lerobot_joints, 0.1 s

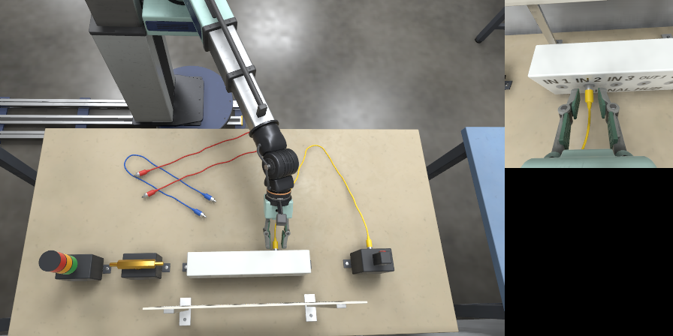R joints 68 87 128 127 -25 -43 34, 321 -832 62, 0 -75 -66, -100 0 0, 32. Torso joints 623. Camera 189 -983 1073, 7 34 -94, 100 -2 6
{"j1.pos": 67.7, "j2.pos": 86.7, "j3.pos": 127.5, "j4.pos": 127.5, "j5.pos": -24.8, "j6.pos": -42.9, "j7.pos": 34.1, "grip.pos": 33, "t1.pos": 622.9}

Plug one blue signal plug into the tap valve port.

{"j1.pos": 67.6, "j2.pos": 87.0, "j3.pos": 126.0, "j4.pos": 126.0, "j5.pos": -24.8, "j6.pos": -43.2, "j7.pos": 34.0, "grip.pos": 33, "t1.pos": 622.9}
